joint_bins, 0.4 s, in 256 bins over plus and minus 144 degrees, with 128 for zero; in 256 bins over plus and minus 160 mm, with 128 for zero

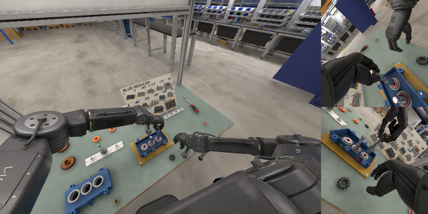R joints 7 69 -51 131 11 -53 61, 360 -229 952, 0 0 -100, 98 21 0, 27, tips 13 19 105, 20 59 105, 5 59 106, -9 34 55, -18 33 50. L joints 85 5 -113 81 87 -29 1, 470 -142 1012, 0 1 -100, -21 98 1, 6, tips 12 -31 104, 20 -48 105, 6 -51 106, -9 -36 47, -18 -35 42. Torso joints 891. Base. Head -20 45. Camera 130 -30 1563, 66 -24 -71, -34 -94 0

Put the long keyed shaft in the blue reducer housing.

128 128 128 128 128 128 128 85 128 128 128 128 128 128 128 128 128 128 128 128 128 128 128 128 128 128 128 128 128 128 0 128 128 128 128 128 128 128 128 128 128 128 128 128 128 128 128 128 128 128 128 128
